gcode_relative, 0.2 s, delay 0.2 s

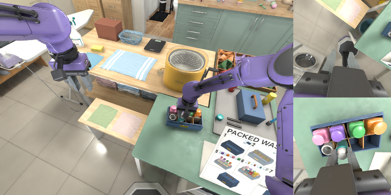R 501 -200 102, 0 0 -100, -17 -99 0, 29. L 449 226 391, 0 -1 -100, 0 -100 1, 35. Base. Head 0 52. Camera 125 0 740, 62 0 -79, 0 -100 0

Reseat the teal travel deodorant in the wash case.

T1 G91 G1 X0.1 Y0.0 Z-1.3 A0.0 B0.0 C0.0 S1.0
